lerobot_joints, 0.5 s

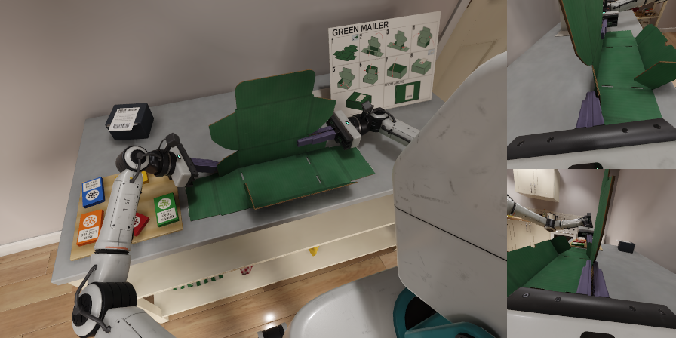R joints 69 37 -75 55 -17 71 -97, 589 -86 64, 2 100 -7, 100 -2 0, 2. L joints 61 43 -46 74 -73 76 -58, 593 167 28, 18 -78 -60, -97 -23 0, 0. Torso joints 209. Base. Camera 98 195 624, 60 -16 -78, -29 -96 -3
{"right_j1.pos": 69.1, "right_j2.pos": 37.1, "right_j3.pos": -74.7, "right_j4.pos": 55.4, "right_j5.pos": -16.6, "right_j6.pos": 71.4, "right_j7.pos": -96.7, "right_grip.pos": 2, "left_j1.pos": 61.3, "left_j2.pos": 43.4, "left_j3.pos": -45.7, "left_j4.pos": 73.6, "left_j5.pos": -72.5, "left_j6.pos": 75.6, "left_j7.pos": -57.9, "left_grip.pos": 0, "t1.pos": 208.7, "forward.pos": 0.0, "left.pos": 0.0, "turn_left.pos": 0.0}

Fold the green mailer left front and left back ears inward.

{"right_j1.pos": 68.9, "right_j2.pos": 37.1, "right_j3.pos": -74.7, "right_j4.pos": 55.5, "right_j5.pos": -16.6, "right_j6.pos": 70.9, "right_j7.pos": -96.9, "right_grip.pos": 0, "left_j1.pos": 58.5, "left_j2.pos": 50.0, "left_j3.pos": -52.0, "left_j4.pos": 106.0, "left_j5.pos": -95.8, "left_j6.pos": 58.5, "left_j7.pos": -12.9, "left_grip.pos": 0, "t1.pos": 208.6, "forward.pos": 0.1, "left.pos": -0.1, "turn_left.pos": 0.0}
